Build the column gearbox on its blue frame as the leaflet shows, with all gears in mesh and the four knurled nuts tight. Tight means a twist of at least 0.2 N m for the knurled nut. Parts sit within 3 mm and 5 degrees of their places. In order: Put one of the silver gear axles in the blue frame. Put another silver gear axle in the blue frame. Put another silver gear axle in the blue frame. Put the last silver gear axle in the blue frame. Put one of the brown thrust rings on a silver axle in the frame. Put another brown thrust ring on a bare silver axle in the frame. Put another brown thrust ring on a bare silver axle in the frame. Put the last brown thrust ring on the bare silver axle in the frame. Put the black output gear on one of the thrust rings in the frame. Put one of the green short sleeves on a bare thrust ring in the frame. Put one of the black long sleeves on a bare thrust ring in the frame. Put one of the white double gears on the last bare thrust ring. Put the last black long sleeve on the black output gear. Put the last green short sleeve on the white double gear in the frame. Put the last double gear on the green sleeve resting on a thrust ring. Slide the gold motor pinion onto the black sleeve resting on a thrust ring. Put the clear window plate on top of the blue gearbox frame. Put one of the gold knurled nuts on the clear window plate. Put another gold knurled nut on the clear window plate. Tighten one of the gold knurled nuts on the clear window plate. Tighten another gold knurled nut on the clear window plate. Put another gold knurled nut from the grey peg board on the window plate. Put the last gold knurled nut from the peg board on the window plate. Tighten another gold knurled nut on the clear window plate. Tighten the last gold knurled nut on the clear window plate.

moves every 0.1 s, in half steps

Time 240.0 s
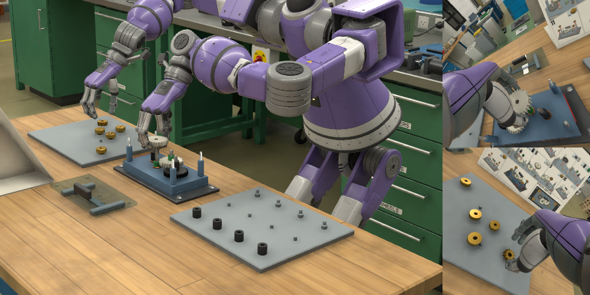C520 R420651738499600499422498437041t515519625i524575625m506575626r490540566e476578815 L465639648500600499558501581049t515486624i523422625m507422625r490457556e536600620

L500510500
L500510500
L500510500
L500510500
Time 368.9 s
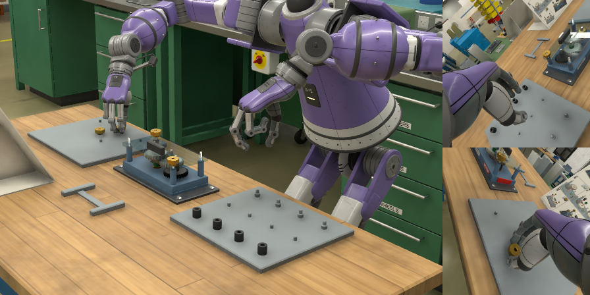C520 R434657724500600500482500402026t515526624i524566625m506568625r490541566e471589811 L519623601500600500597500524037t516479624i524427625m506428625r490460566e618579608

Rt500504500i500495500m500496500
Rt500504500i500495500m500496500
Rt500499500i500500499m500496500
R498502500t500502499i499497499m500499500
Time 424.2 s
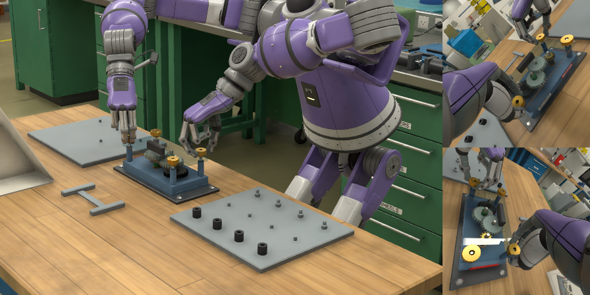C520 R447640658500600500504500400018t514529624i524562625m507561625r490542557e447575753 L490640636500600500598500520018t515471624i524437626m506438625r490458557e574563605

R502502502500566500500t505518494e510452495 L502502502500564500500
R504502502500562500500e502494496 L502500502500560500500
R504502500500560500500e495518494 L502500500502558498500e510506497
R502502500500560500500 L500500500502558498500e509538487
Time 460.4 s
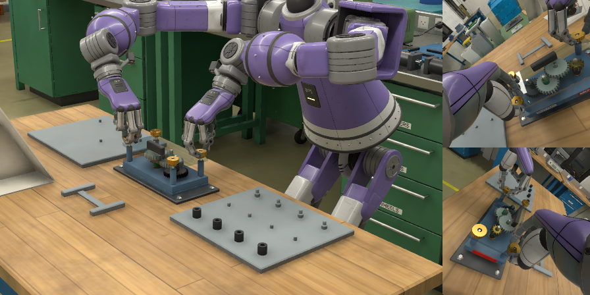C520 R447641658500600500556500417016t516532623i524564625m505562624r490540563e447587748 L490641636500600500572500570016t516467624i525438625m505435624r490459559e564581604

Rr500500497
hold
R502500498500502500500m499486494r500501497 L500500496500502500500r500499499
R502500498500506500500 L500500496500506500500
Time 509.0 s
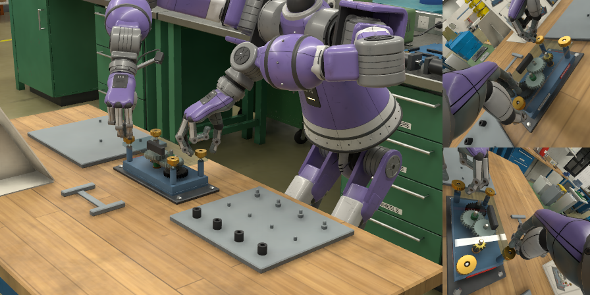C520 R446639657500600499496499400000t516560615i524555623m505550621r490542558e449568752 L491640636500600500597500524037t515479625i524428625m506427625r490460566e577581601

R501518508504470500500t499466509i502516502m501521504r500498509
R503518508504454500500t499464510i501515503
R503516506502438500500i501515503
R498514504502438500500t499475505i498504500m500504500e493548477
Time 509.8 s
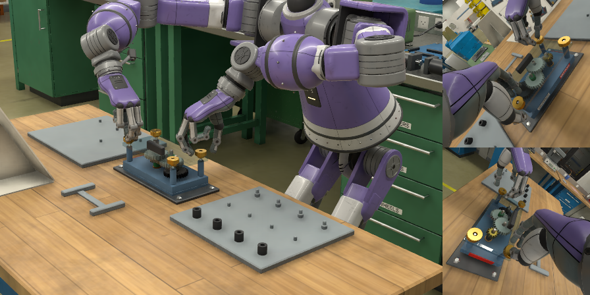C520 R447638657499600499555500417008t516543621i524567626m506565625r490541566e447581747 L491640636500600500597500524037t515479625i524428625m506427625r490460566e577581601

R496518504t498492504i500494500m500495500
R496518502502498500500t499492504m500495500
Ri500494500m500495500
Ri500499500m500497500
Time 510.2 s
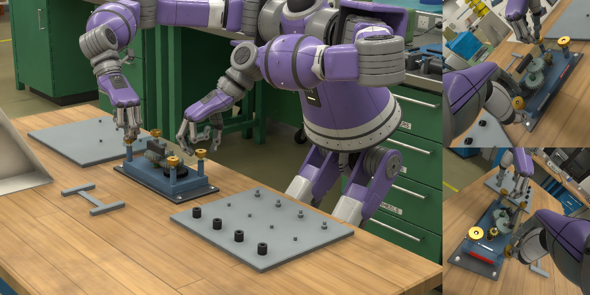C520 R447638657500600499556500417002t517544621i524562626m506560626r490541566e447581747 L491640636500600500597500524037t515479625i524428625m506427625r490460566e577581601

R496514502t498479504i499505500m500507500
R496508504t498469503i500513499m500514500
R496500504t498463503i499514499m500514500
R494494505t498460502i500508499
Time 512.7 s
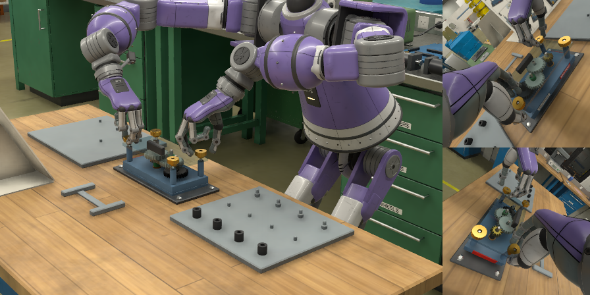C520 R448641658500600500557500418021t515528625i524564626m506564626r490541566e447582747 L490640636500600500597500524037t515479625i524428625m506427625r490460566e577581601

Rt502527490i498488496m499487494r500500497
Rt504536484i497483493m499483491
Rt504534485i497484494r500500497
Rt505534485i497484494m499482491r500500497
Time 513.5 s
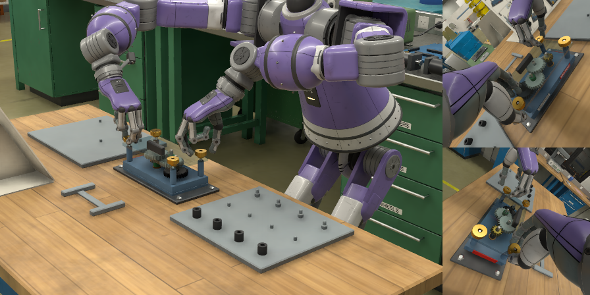C520 R447641658500600500557500418017t515531624i524562625m507563625r490541559e447583747 L490640636500600500597500524037t515479625i524428625m506427625r490460566e577581601

hold
hold
R502498500r500501498
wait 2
R502498500500506498500
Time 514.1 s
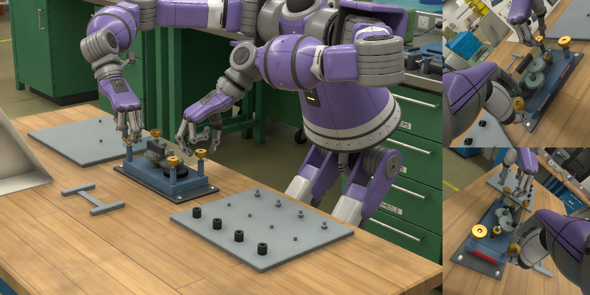C520 R447641658500600500557500418017t515530624i524562625m507563625r490542556e447582747 L490640636500600500597500524037t515479625i524428625m506427625r490460566e577581601

R502498500500512498500
R502498500500518500500e501482512
R502498500500522500500t507535484r500501500
R500498500500524500500
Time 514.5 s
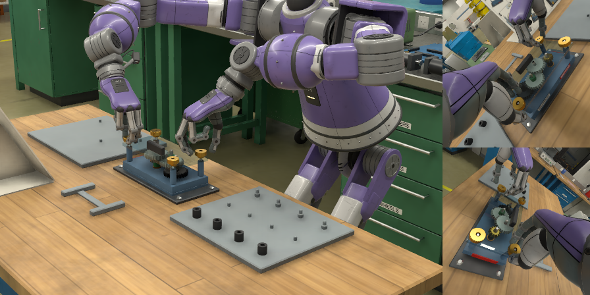C520 R448641658500600500547500412017t513530624i524562625m508563625r490543556e447580749 L490640636500600500597500524037t515479625i524428625m506427625r490460566e577580601

R500498500500524500500
R500498500500520500500t510534484m497481491
R500498500500516500500
Rt512534484
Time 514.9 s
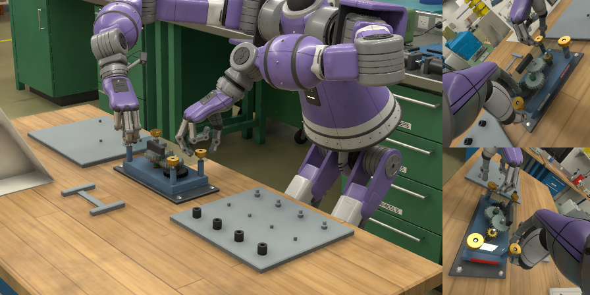C520 R447641658500600500533500406016t511531624i525562625m505562625r490543556e447578752 L490640636500600500597500524037t515479625i524428625m506427625r490460566e577581601

R502498498500504500500
Rt512534485i496483494m501484493
hold
hold
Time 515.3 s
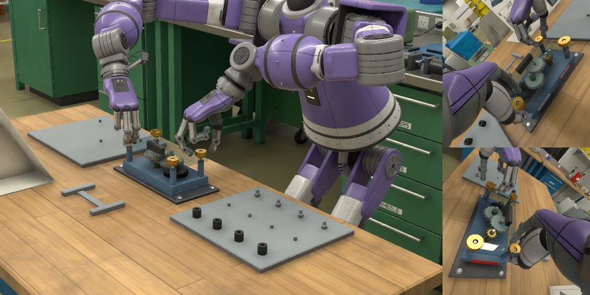C520 R448641658500600500532500405016t516531624i524562625m504561625r490543556e447578752 L490640636500600500597500524037t515479625i524428625m506427625r490460566e577580601

R500500498500504500500
R500500500500508500500
R500500500500512500500
R500500498500514500500
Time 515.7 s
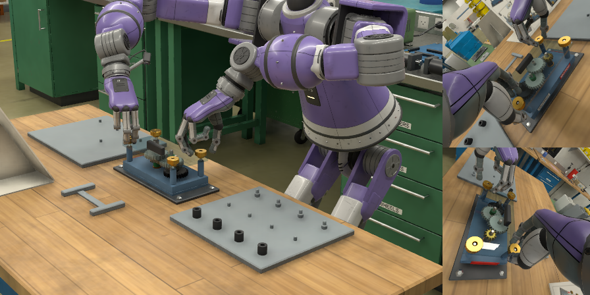C520 R448641658501600500527500404016t516531624i523562625m504561625r490543556e447577752 L490640636500600500597500524037t515479625i524428625m506427625r490460566e577580601

R500500498500514502500
R498500498500512502500
hold
R498500500
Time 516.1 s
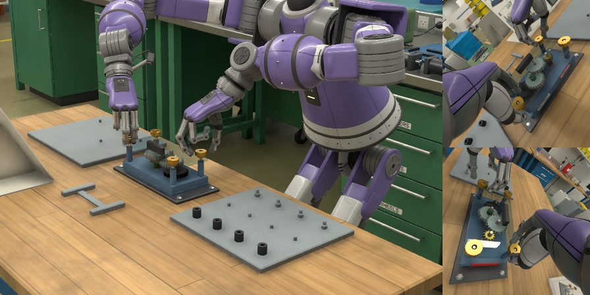C520 R448641658500600500520500402016t515531624i523562625m505562626r490543556e447575753 L490640636500600500597500524037t515479625i524428625m506427625r490460566e577580601

hold
hold
R498500498500506500500
R498500498500512500500
R498500500500514500500
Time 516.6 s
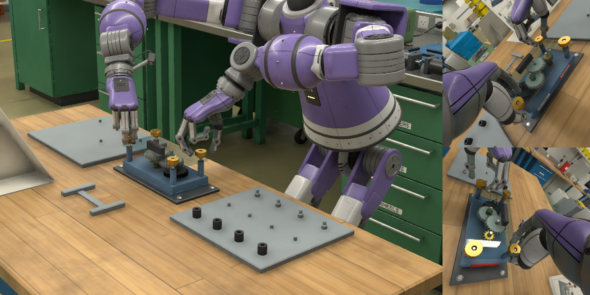C520 R448641658500600500517500401016t514531624i523562625m505562626r490543556e447575753 L490640636500600500597500524037t515479625i524428625m506427625r490460566e577580601

R498500500500512500500
R498500498500508500500
hold
hold
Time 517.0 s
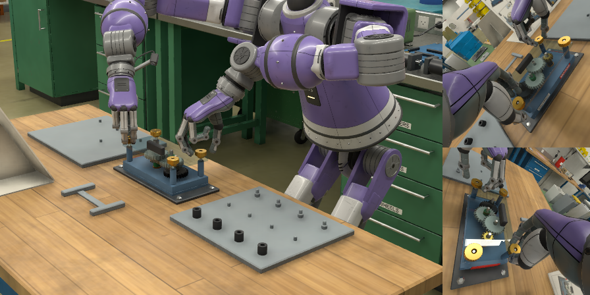C520 R448641658500600500512500401016t513531624i524562625m505562626r490543556e448574753 L490640636500600500597500524037t515479625i524428625m506427625r490460566e577580601

R498500500500494500500t507527490i498488495m501487494
R500500500500486500500t503509498i499496499m500495498
R500498500500482500500t500499500i500501500m499500500
R500494500502484500500t500499500i500501500m499501500
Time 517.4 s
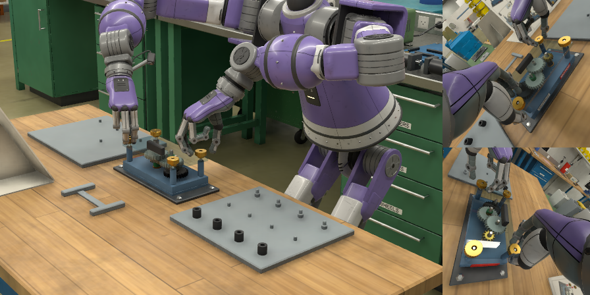C520 R448641658500600500521500402018t514529624i524563625m505563626r490543556e447576753 L490640636500600500597500524037t515479625i524428625m506427625r490460566e577580601

R500496500500490500500t500499500i500502500m500502500
Rt500498500i500502500m500502500
R500500500500500500500t500495500i500506500m500505500r500499502
Rt501491500i500509500m501508500r500499505
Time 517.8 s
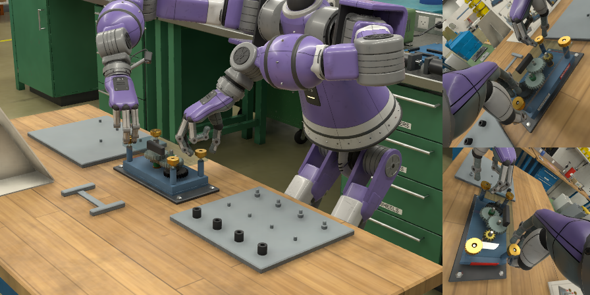C520 R448640658500600500525500403024t513527624i524566625m504566626r490543556e447577753 L490640636500600500597500524037t515479625i524428625m506427625r490460566e577580601

Rt501494500i500506500m501507499r500497507 Li500499500
R502490502t501497500m501504499r500498507e500486498 L500494500
R502476502 L500482500
R499450506500504500500m501501500r500500503 L496470496
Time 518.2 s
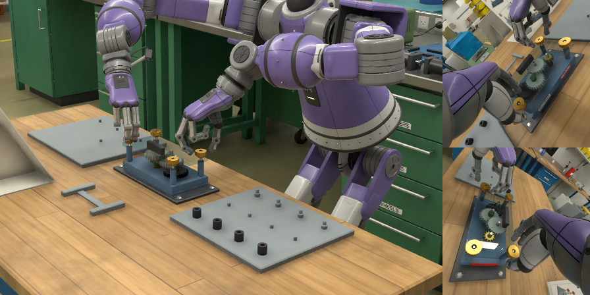C520 R448639658500600500525500403037t514521625i524572625m505572625r490540564e447574753 L490639636500600500597500524037t515479625i524427626m506427625r490460566e578580601

R494424515500512500500 L489462491
R488420540500522500500 L472468479
R481428566500532500500r500500501e516456577 L451480461e475488507
R474452589502536500500e520472592 L443494454500498500500e468492505
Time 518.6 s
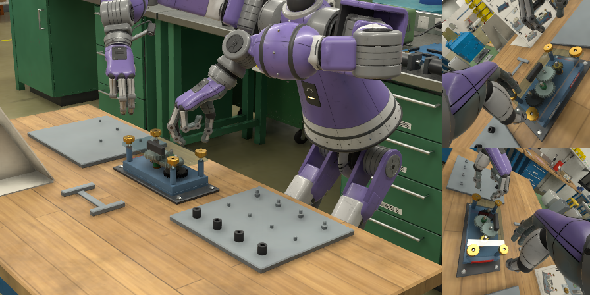C520 R445622667500600500510500400037t514521625i524572625m506573625r490540566e450567764 L484632631500600500597500524037t515479625i524427626m506427625r490460566e575577602

R469472602502538500500e523492604 L445506454e464500504
R468492608502538498500e526522608 L460518466
R468498608500538500500e529538601 L478518482500500500500
R471508604502538500500e532546593 L493516495
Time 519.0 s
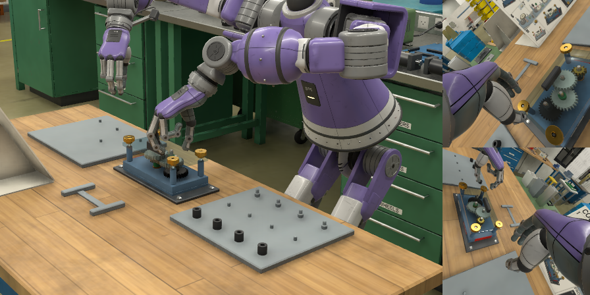C520 R439619689500600500481500402037t514521625i524572625m506573625r490540566e455570786 L476635624501600500597499525037t515479625i524427626m506427625r490460566e569578603

R472512596502540500500e535546583
R480520571502532500500
R486524540502522500500
R494516515502512500500
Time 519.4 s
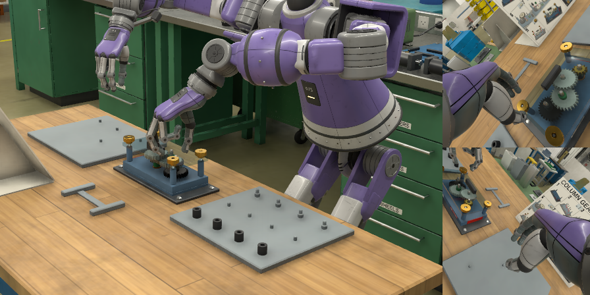C520 R434622705500600500458500409037t514521625i524572625m506573625r490540566e461577799 L476635624500600500597500525037t515479625i524427626m506427625r490460566e569578603

R498508504
hold
hold
R500500500 L500504500
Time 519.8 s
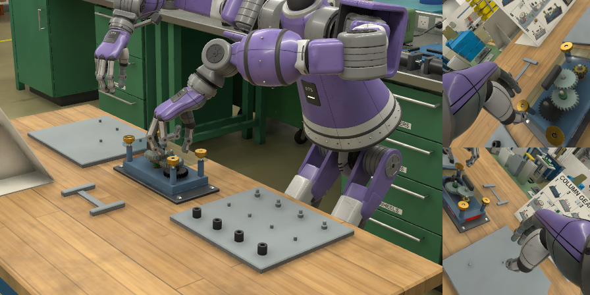C520 R434623705500600501456501410037t514521625i524572625m506573625r490540566e462578800 L475635624500600500597500525037t515479625i524427626m506427625r490460566e569578603

L500510498
L500520500500500502500
L500524500
L500520500
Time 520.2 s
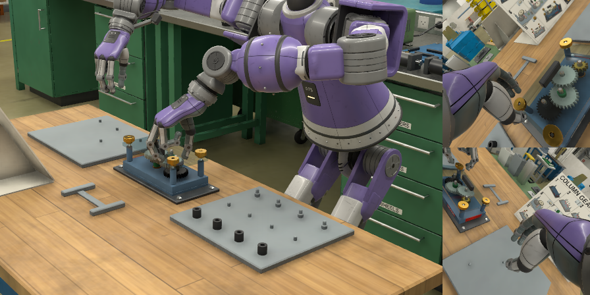C520 R434623705500600501457501410037t514521625i524572625m506573625r490540566e462578800 L475639624500600500597500525037t515479625i524427626m506427625r490460566e569580603

L500514500t500497500i500503500m500502501
L500508500t500494500i500506500m500504501
Lm500505500
Lt500495500i500506500m500506500
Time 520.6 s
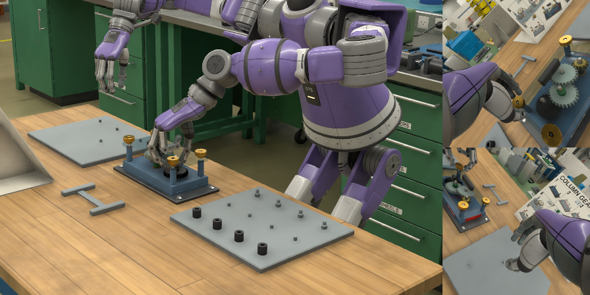C520 R434623705500600501457501410037t514521625i524572625m506573625r490540566e462578800 L475641624500600500597500525028t515474625i524432626m506431626r490460566e569581603

Lt500495500i500506500m500506500
Lt500495500i500506500m500505500
Lt500500499i500506500m500506500
Lt500498499i500502499m500502499
Lt501484496i499507498m499507497r500500499
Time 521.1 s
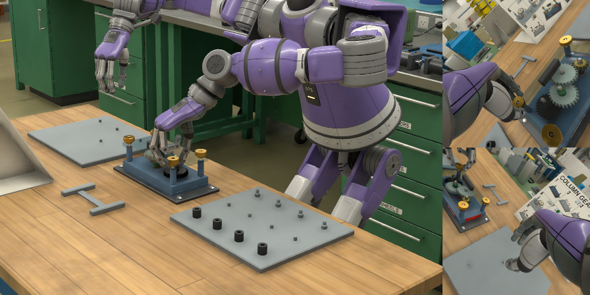C520 R434623705500600501457501410037t514521625i524572625m506573625r490540566e462578800 L475641624499600500597500525022t515473625i524437626m507436626r490460566e569581603

Lt503471490i498512495m499512494r500500497
Lt504463484i497516493m499516492
Lr500500497
Lt503466485i497516494m500517492r500500497
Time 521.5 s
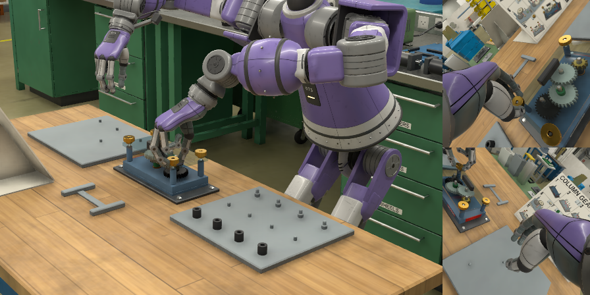C520 R434623705500600501457501410037t514521625i524572625m506573625r490540566e462578800 L476641624500600500597500525017t516470624i524439625m506437625r490460563e569581603

hold
Lm499517492r500500497
Lr500499497
hold
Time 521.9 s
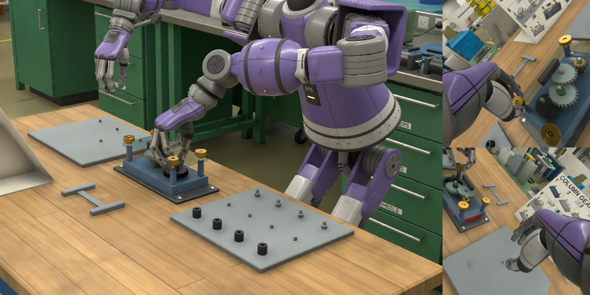C520 R434623705500600501457501410037t514521625i524572625m506573625r490540566e462578800 L476641624500600500597500525016t516470624i525439625m505438625r490459559e569581603

hold
L498498498500504500500r500499498
L498498498500510500500
L498498498500516500500
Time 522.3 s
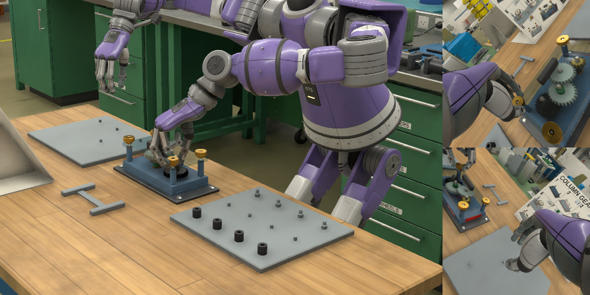C520 R434623705500600501457501410037t514521625i524572625m506573625r490540566e462578800 L476641624500600500598500520016t517470624i525439625m505438625r490458557e569581603

L498498498500522500500i496516494r500499499
L498498498500524500500
L498498498500524502500
L498498498500524502500t499466485
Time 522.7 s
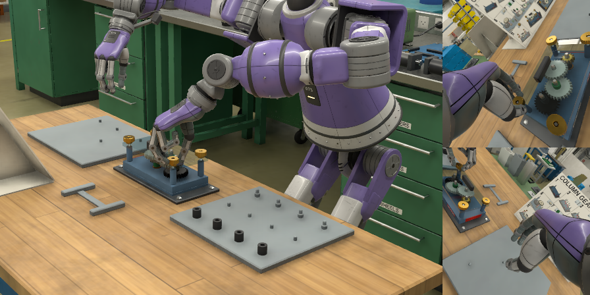C520 R434623705500600501457501410037t514521625i524572625m506573625r490540566e462578800 L476641624500600500600500504016t519470624i525439625m505439625r490457556e571582602

L498498500500522500500e502494500
L498498500500520500500
L498498500500516500500t497466484m501514493
hold
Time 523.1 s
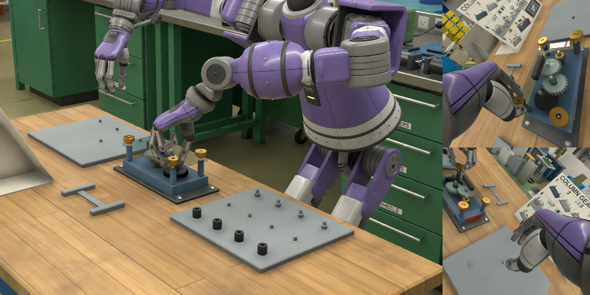C520 R434623705500600501457501410037t514521625i524572625m506573625r490540566e462578800 L476641623500600500600500491016t519470624i525439625m506439625r490457556e571582602

hold
hold
L498498502500508500500t496466485m499513494
L498498502500514500500
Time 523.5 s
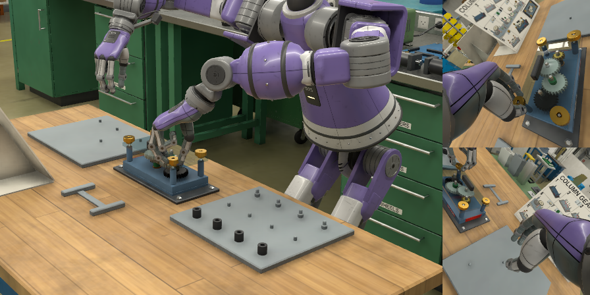C520 R434623705500600501457501410037t514521625i524572625m506573625r490540566e462578800 L476641623500600500599500489016t519470624i525439625m506439625r490457556e571582602

L498498502500514502500
L498498502500514502500
Lt495466485
hold
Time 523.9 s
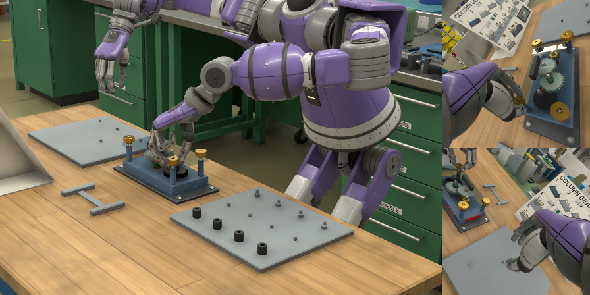C520 R434623705500600501457501410037t514521625i524572625m506573625r490540566e462578800 L476641624500600501598500481016t519470624i524439625m505440625r490457556e571583602

hold
L500500500500494500500t496482494i498509497m500507497
L500500500500488500500t501500500i500501500m500501500
L500496502500484498500t500501500i500499500m500499500
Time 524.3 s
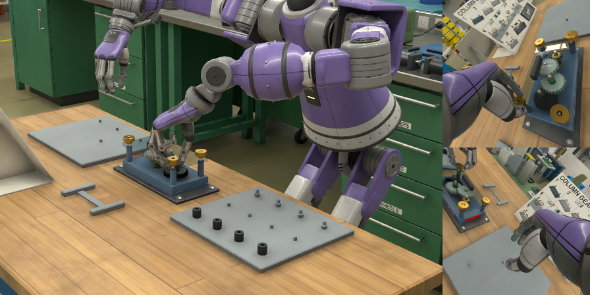C520 R434623705500600501457501410037t514521625i524572625m506573625r490540566e462578800 L475641624499600501599501486017t519471625i524438625m505439625r490457556e571582602

L500494502500484498500t500501500i500498500m500498500
L500496502500490500500t499501499i500498499m500498499
L500498500t500502500i500497500m500498500
Lt499507500i500492500m500491500r500501504
